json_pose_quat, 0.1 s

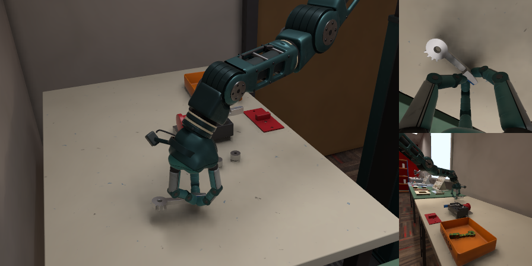R 633 254 37, 0 0 -100, -96 -28 0, 6, tips 0 -4 144, 18 10 151, -7 4 147. Base. Camera 782 850 535, -23 -84 -49, -96 28 -3
{"arm": {"position": [0.633, 0.254, 0.037], "rotation": [0.000, 0.799, -0.601, -0.001], "gripper": 0.006, "thumb": [0.000, -0.004, 0.144], "index": [0.018, 0.010, 0.151], "middle": [-0.007, 0.004, 0.147]}, "base": [0.000, 0.000, 0.000]}

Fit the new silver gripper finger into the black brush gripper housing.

{"arm": {"position": [0.633, 0.254, 0.056], "rotation": [0.000, 0.799, -0.601, 0.000], "gripper": 0.040, "thumb": [0.000, 0.019, 0.125], "index": [-0.029, -0.019, 0.099], "middle": [0.028, -0.014, 0.110]}}
